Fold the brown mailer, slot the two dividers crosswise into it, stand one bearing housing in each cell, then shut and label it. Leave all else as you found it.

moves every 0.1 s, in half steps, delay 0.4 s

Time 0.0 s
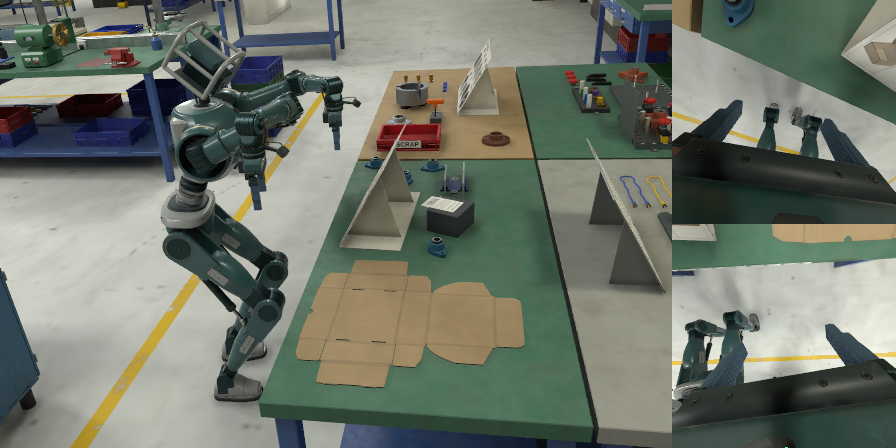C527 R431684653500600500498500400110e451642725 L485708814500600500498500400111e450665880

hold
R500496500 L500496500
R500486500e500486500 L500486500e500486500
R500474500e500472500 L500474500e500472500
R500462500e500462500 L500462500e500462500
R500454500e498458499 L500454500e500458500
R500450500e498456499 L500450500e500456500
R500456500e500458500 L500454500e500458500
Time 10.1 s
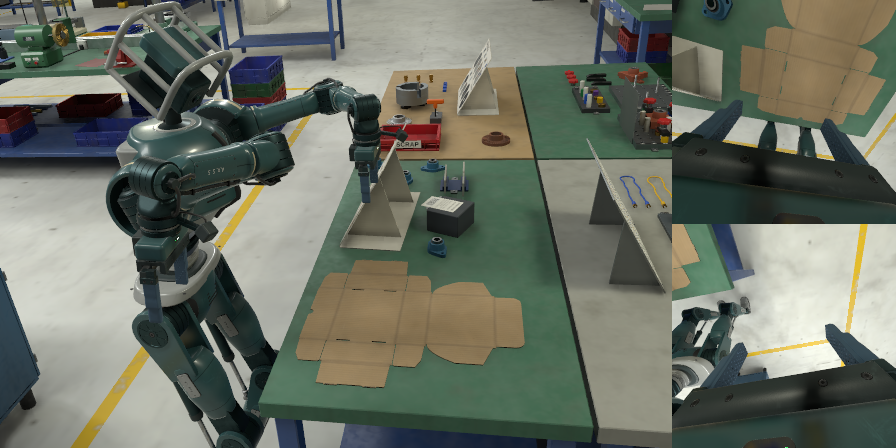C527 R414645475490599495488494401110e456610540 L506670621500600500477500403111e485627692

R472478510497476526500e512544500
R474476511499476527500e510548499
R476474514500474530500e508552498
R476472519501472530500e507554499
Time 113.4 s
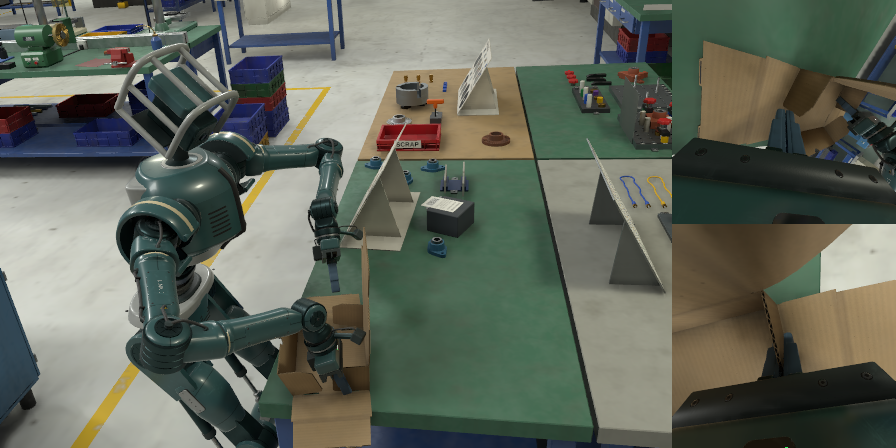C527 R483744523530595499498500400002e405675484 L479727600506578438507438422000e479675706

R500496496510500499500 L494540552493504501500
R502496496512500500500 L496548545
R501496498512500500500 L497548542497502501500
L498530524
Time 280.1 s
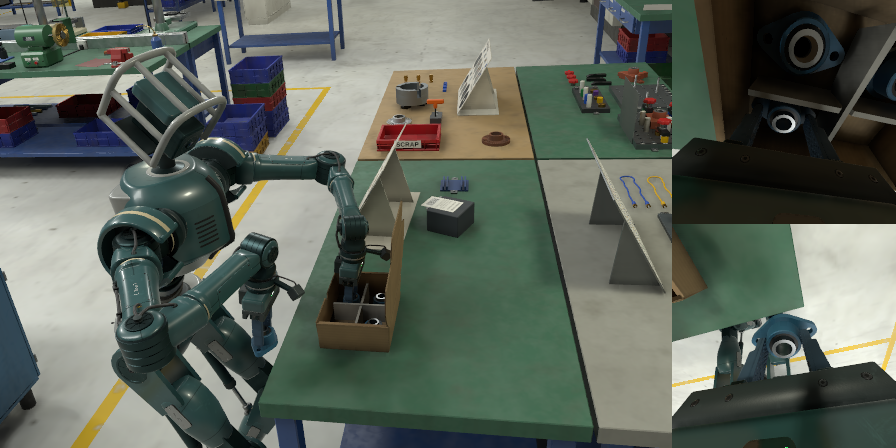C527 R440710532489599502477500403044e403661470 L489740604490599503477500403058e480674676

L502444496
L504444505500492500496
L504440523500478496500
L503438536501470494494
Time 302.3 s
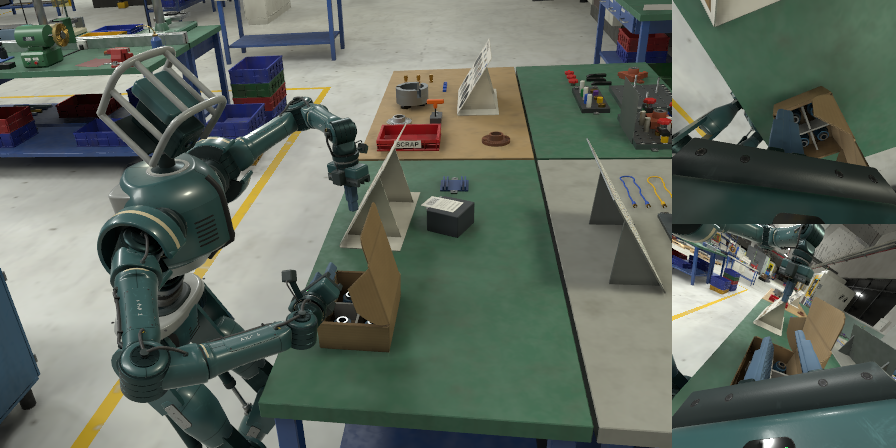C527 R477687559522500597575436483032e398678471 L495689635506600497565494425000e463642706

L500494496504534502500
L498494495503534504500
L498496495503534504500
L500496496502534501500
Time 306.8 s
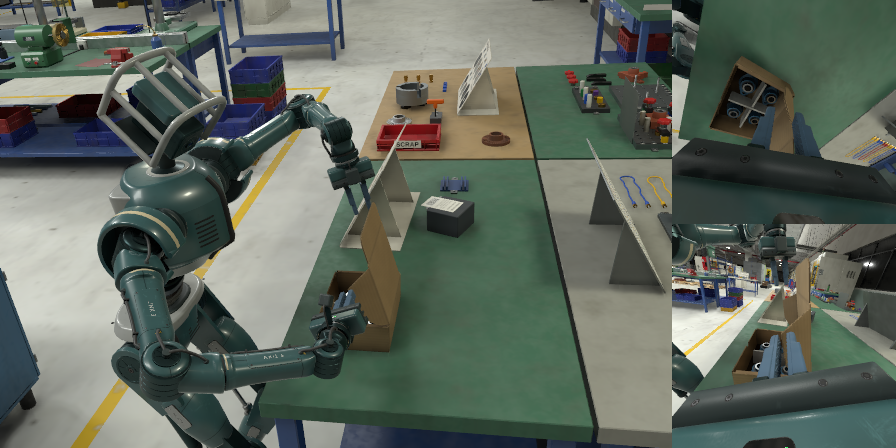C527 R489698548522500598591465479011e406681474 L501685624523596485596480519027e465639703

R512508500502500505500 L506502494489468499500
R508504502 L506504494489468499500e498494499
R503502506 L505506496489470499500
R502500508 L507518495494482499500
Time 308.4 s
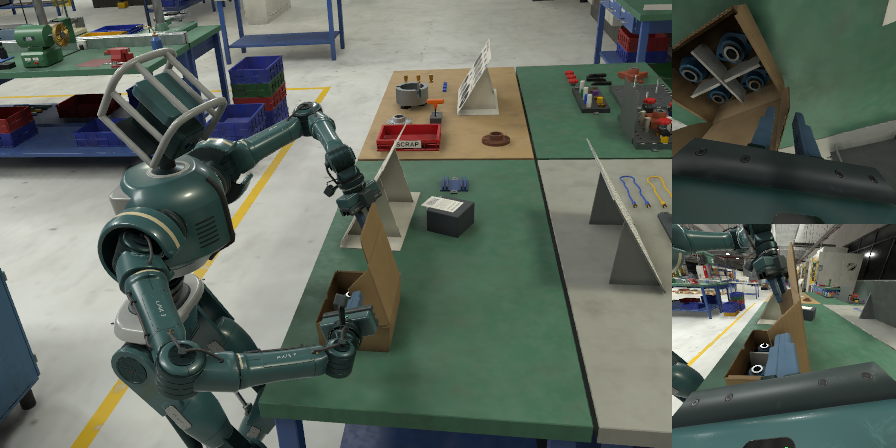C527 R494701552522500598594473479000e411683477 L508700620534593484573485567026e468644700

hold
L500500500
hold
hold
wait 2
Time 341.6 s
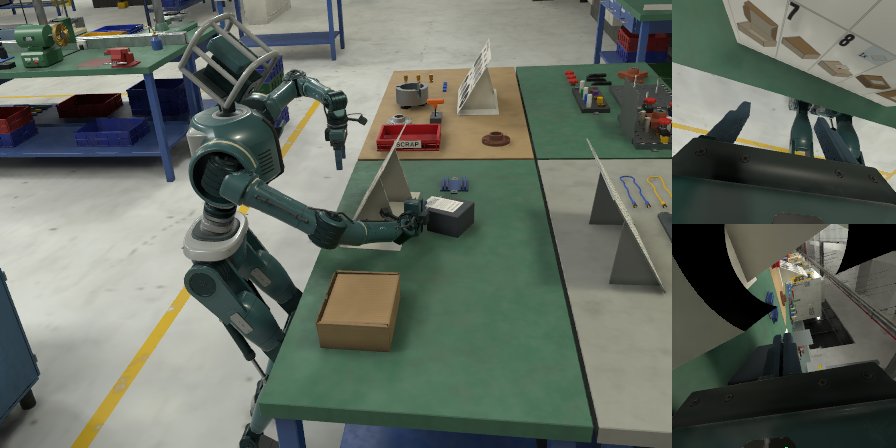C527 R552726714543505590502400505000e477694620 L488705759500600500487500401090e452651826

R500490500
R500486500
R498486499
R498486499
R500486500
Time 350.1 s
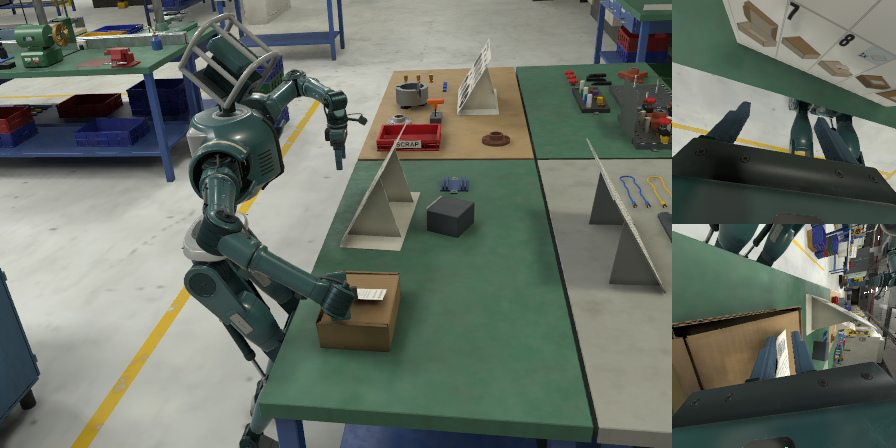C527 R482720587499547588495412547022e420660563 L488705759500600500487500401090e452651826

hold
hold
R500500500500500500478
hold
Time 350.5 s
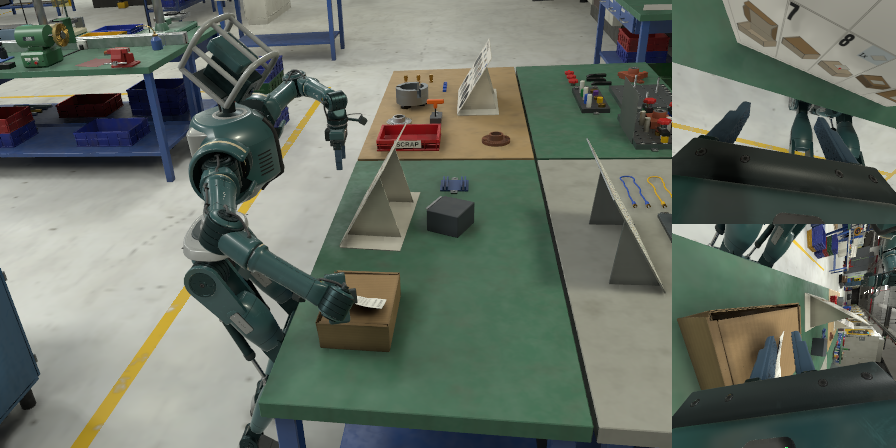C527 R482716579499547588495412547022e421660563 L488705759500600500487500401090e452651826

hold
hold
hold
hold
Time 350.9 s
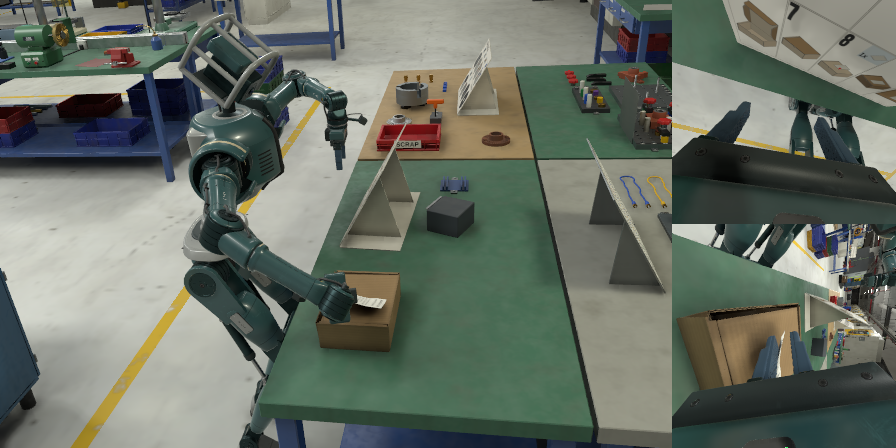C527 R482716579499547588495412547014e421660563 L488705759500600500487500401090e452651826

hold
R501494498
R499484497
R501480498
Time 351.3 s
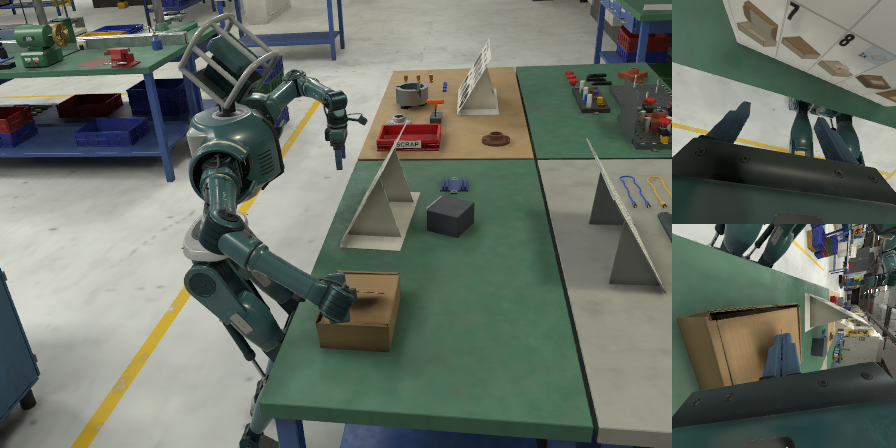C527 R482716579499547588495412547000e421660563 L488705759500600500487500401090e452651826

R502480501
R502486517505498498500
R501494535511496497500
R501502544514496496500
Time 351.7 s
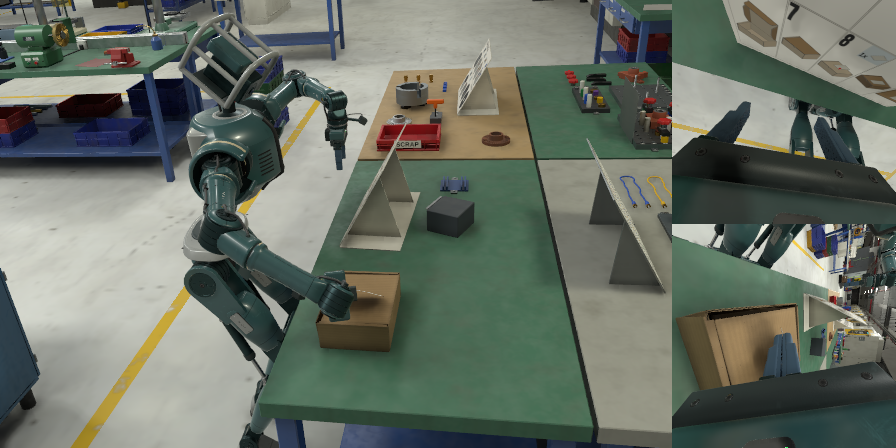C527 R482713578499547588495412547000e421660563 L488705759500600500487500401090e452651826

R501502544514496496500
R500502530508496498500
hold
hold
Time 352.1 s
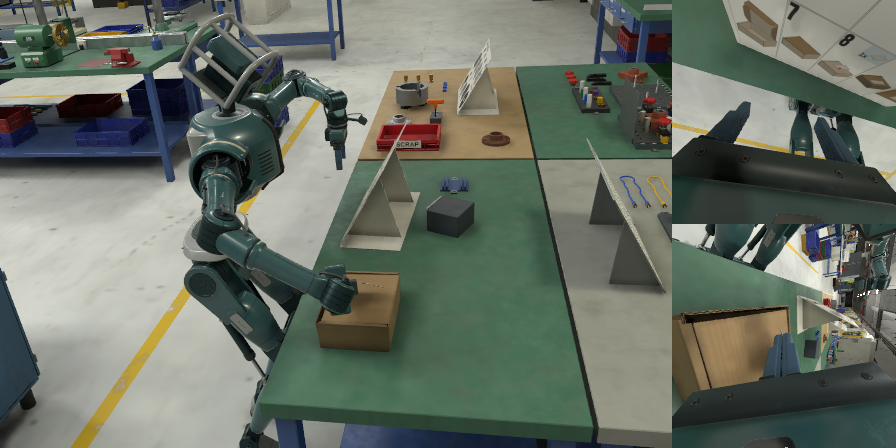C527 R482711583498542591493410542000e420660563 L488705759500600500487500401090e452651826

hold
hold
hold
R502500501
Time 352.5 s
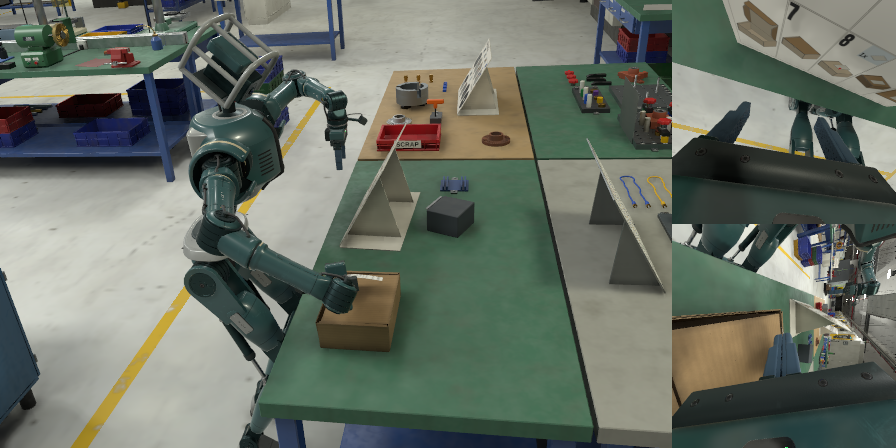C527 R482711589497538593491408537000e420660563 L488705759500600500487500401090e452651826

R501500503 B500499500
R502500505 B500497500
R502500505 B500496499
R502500508 B500496499
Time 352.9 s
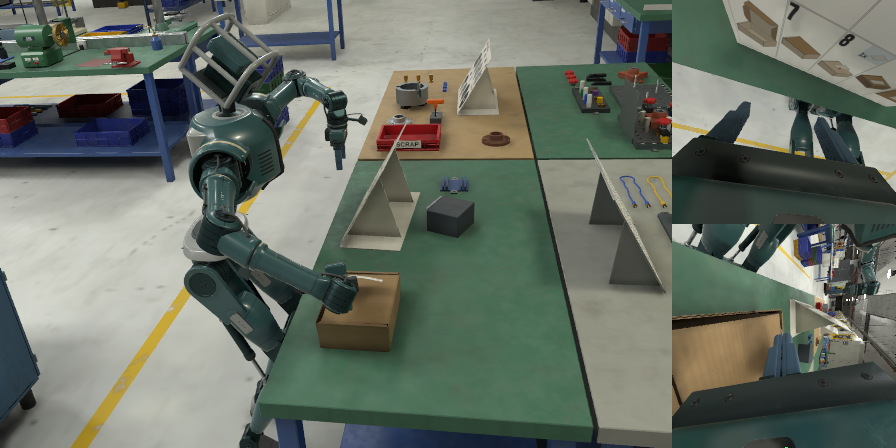C527 R482711588497538593491408537000e420660563 L488705759500600500487500401090e452651826

R503500511 B500495499
R504500514 B499494499
R504500514 B499493499
R505500516 B500493499
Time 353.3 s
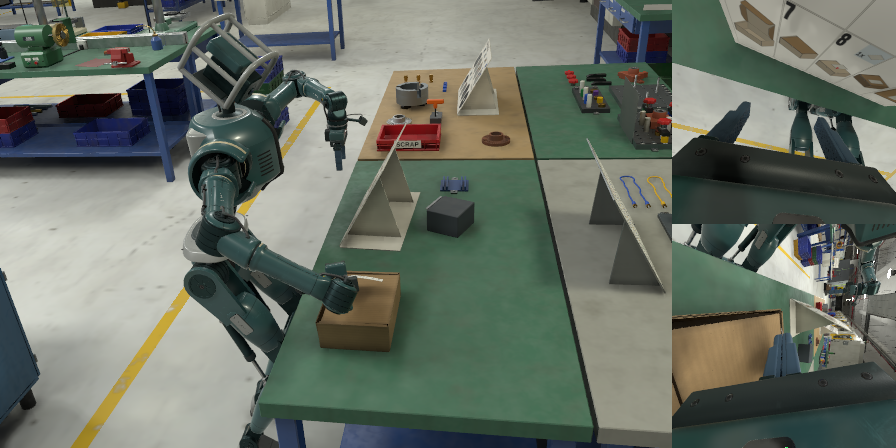C527 R482711588497538593491408537000e420660562 L488705758500600500487500401090e452651825

R506500519 B500492499
R507500520 B499491498
R505500521 B499490498
R506500522500498500500 B499489498
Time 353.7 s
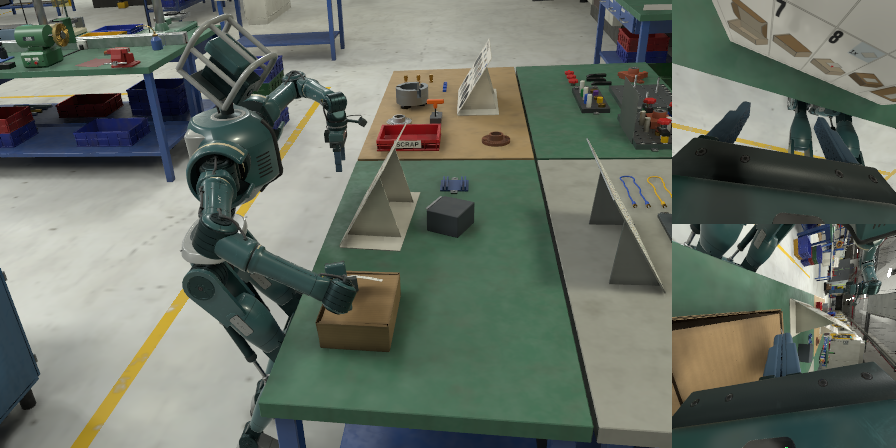C527 R482711588497538593491408537000e418660560 L487705755500600500487500401090e452651822

R507500524 B500488498
R508502527 B500488498
R508502527 B499487498
R509500530 B499486498
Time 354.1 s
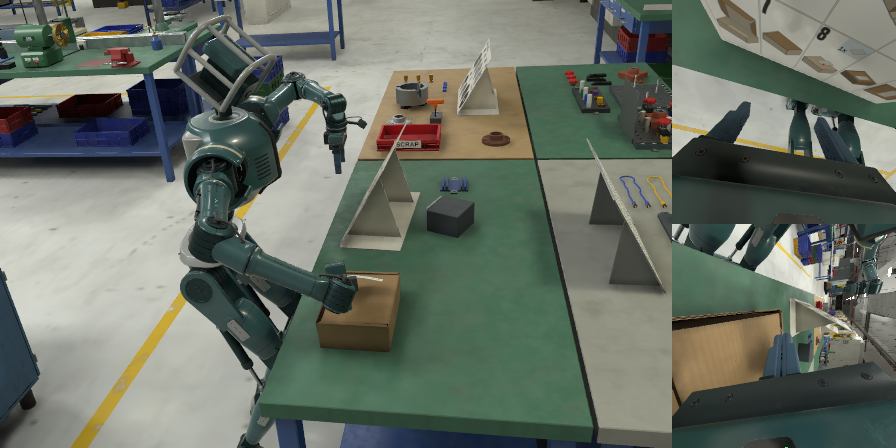C527 R482711589498538593491408537000e417660556 L487705750500600500486500401090e452651818

R507498529500498500500 B499486498
R509500530 B499486497
R509500533 B499485497
R509500533 B499484497
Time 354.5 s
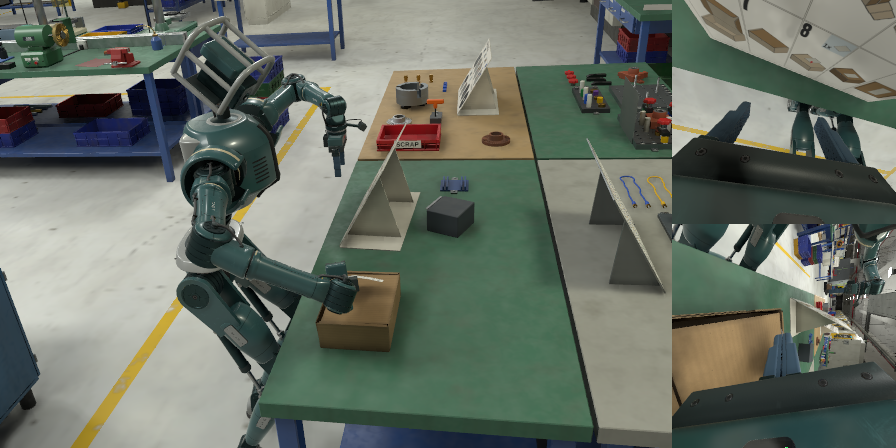C527 R482712589497538593491408537000e416660550 L487705744500600500486500401090e452651812

R509500533 B499484498
R510500535500498500500 B499484497
R510498535 B499484497
R510500535 B499483497
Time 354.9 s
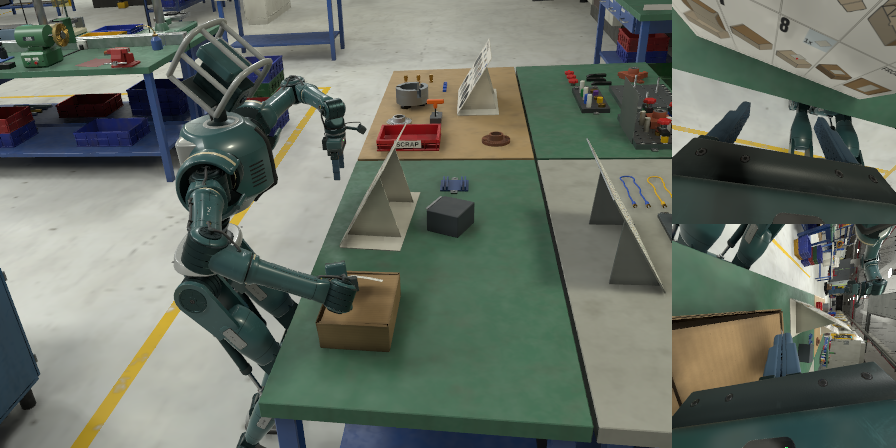C527 R482712589497538592491408538000e415660544 L486705737500600500485500401090e452651805

R510500535 B499483497
R510500535503498499500 B499483497
R510500535 B499483498
R509500537500498500500 B499483498
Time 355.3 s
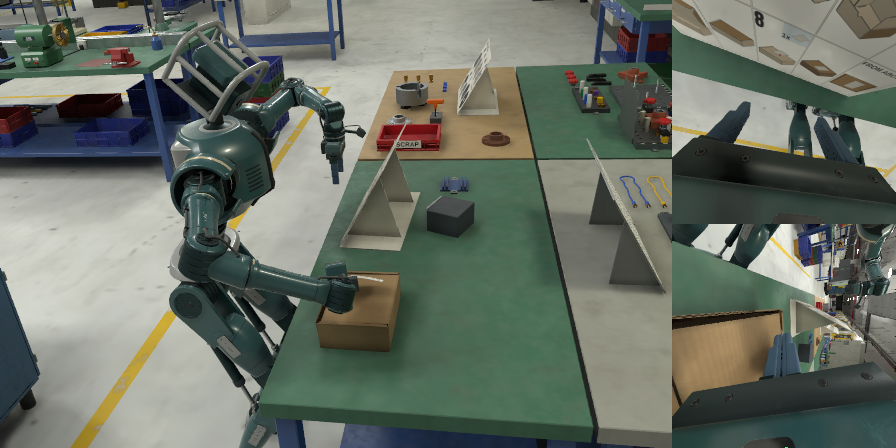C527 R482711588497538592491408538000e415660537 L485705730500600500484500401090e451651798

R510500535e517494502 B499483497
R510500535e519492503 B499484497
R510500535 B499484497
R508500534500498500500 B499484497
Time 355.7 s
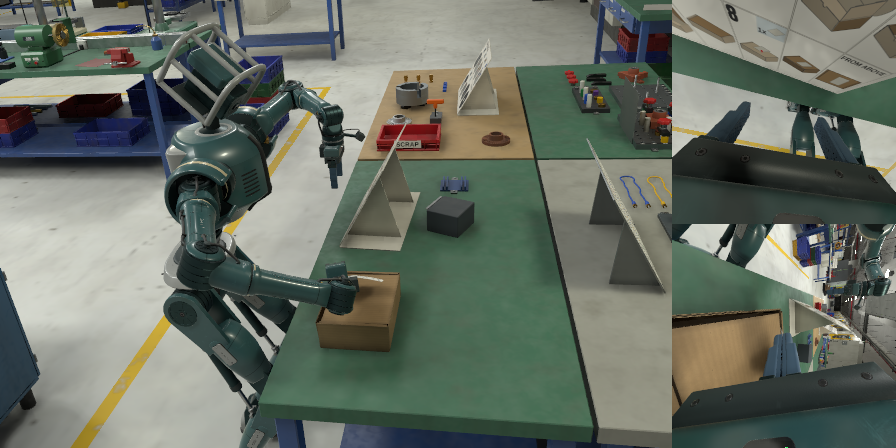C527 R482712588497537593491407537000e416661530 L484705721500600500483500401090e451651790

R508500534 B499483497
R509500533 B500484497
R509500533 B500485497
R509500533 B499485498
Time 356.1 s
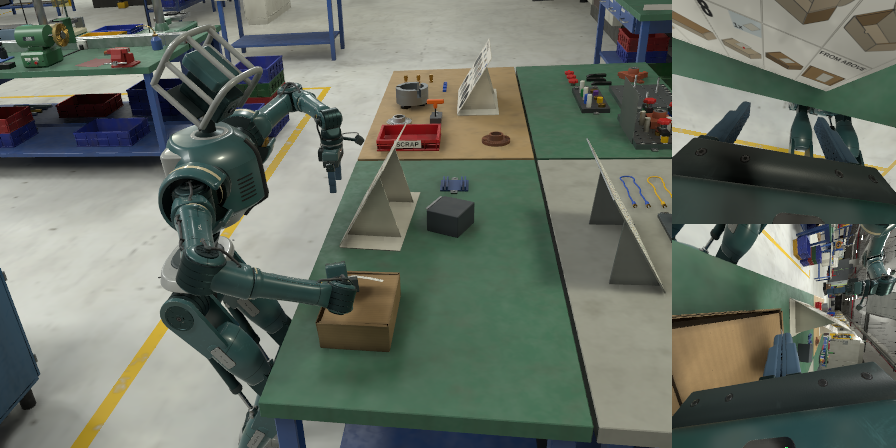C527 R482712588497537593491407537000e417660524 L483705713500600500482500402090e450651782

R508498532500498500500 B499485498
R507498529 B499486498
R510500528 B499486497
R510500528 B499487498
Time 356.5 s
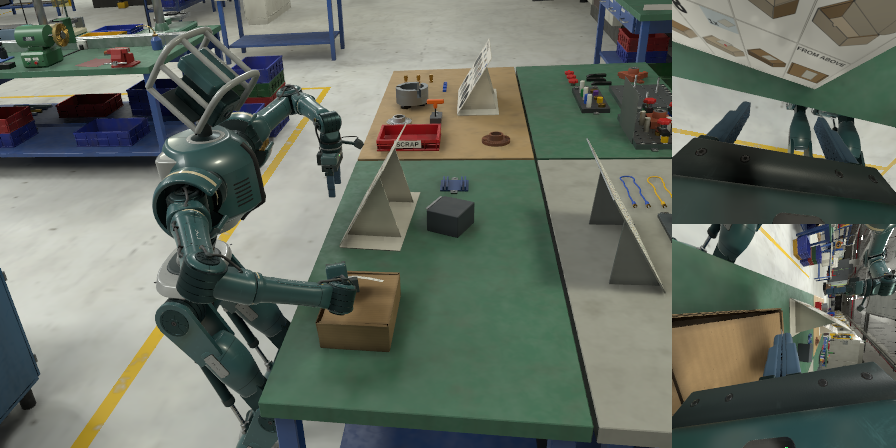C527 R483712588497537593491407537000e418660517 L482705706500600500482500402090e450651775

R506500526 B499488498
R507500524 B499489498
R506500522500498500500e519494506 B500489498
R506500522 B500490498
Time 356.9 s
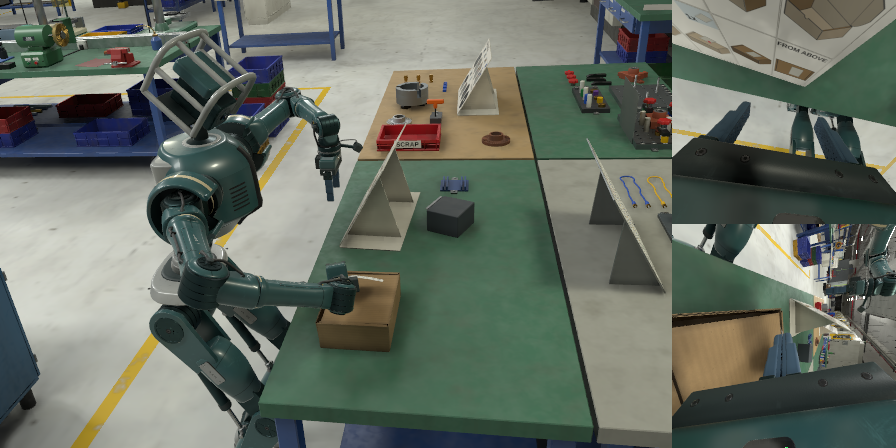C527 R482711588497537593491407537000e420661512 L481705699500600500481500402090e450651768

R507500520 B500490498
R504500518 B499491499
R503500515 B499492499
R503500515 B500494499
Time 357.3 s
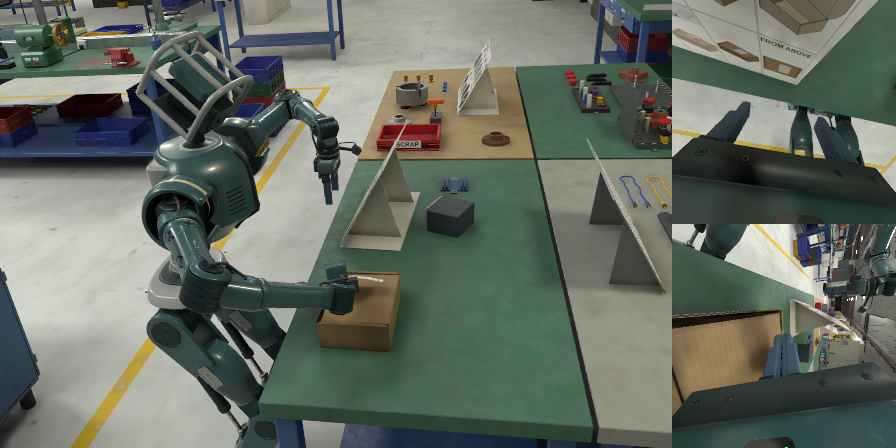C527 R482711588497537593491407537000e422660508 L480705694500600500480500402090e449651763

R504500514 B500494499
R503500511 B500495499
R502500508 B499496499
R503500506500498500500 B500497499
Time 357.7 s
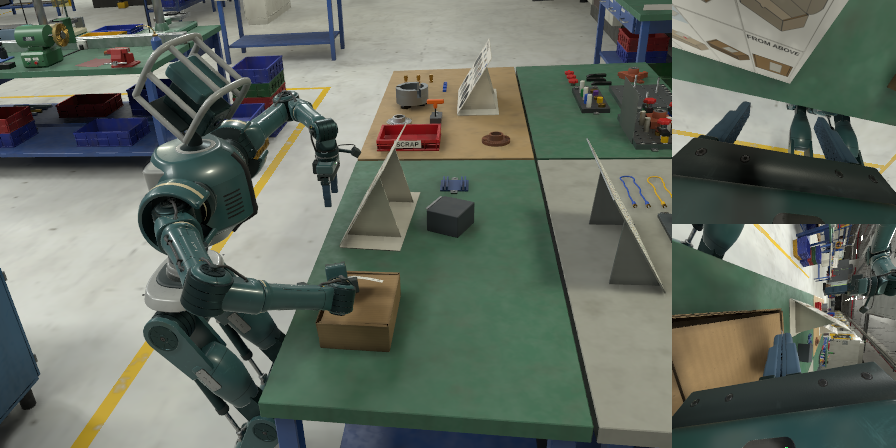C527 R482711588497537593491407537000e423660505 L479705690500600500480500402090e449651759

R503500504
B500499500
R499500502
hold
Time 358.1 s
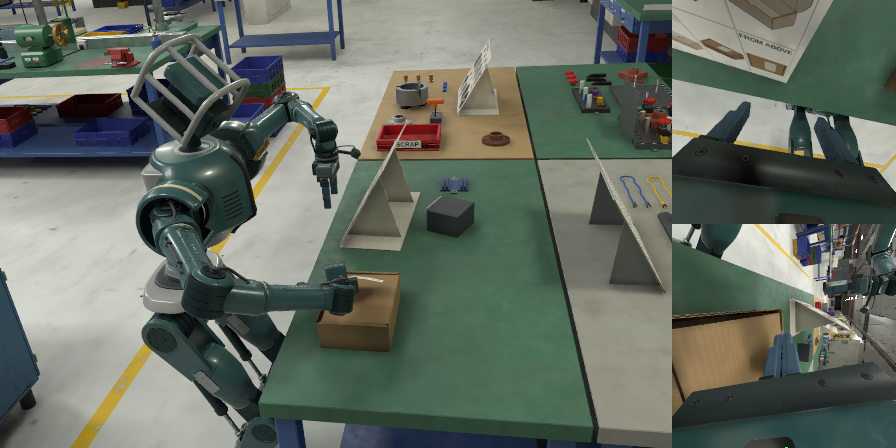C527 R482712588497537593491407537000e423660504 L479705687500600500480500402090e449651757

hold
hold
L510504462500500500489
L518506426500500500477
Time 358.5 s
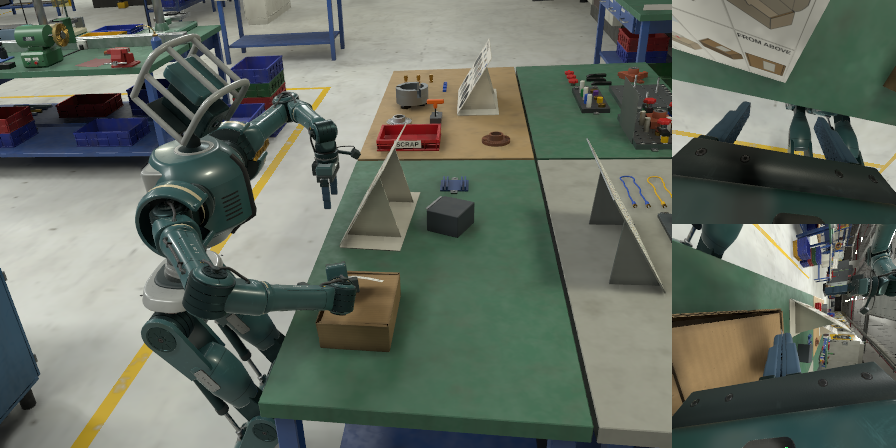C527 R482711588497537593491407537000e424661504 L479705687500600500480500402090e449651756

L523508408
L522506407500500500477
L521502409e576472421
L522500410498502499483e564474417
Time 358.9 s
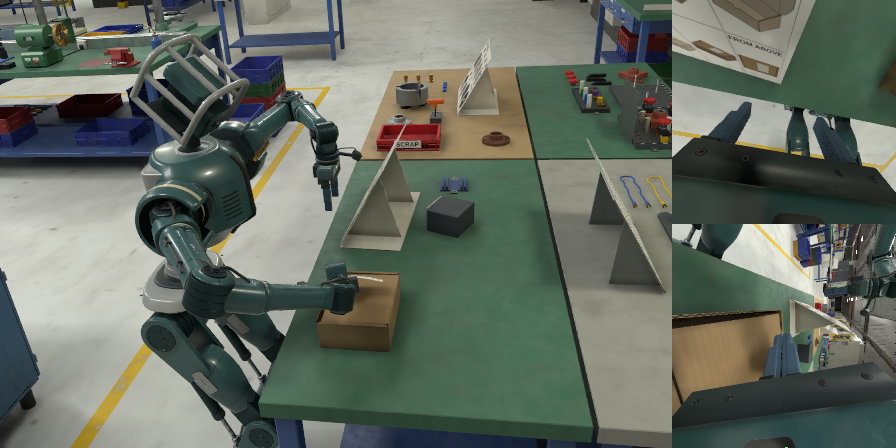C527 R482711588497537593491407537000e424661504 L480706682500600500479500402083e452650754

L522500410e555482416
L522502410498500499485e552490414
L524504411e545494415
L524506411500500500486e538498411
